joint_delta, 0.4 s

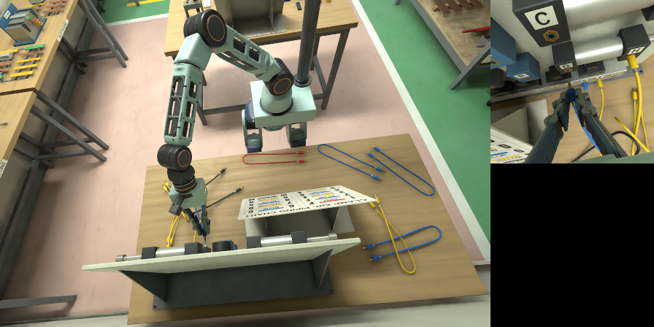R joints 73 35 48 93 -11 38 -32, 565 -317 207, 50 3 -87, 6 -100 -1, 13. Torso joints 370. Base. Camera 737 -106 967, -46 -6 -89, 8 99 -11

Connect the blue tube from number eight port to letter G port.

R478500491488477495556487 B500500500
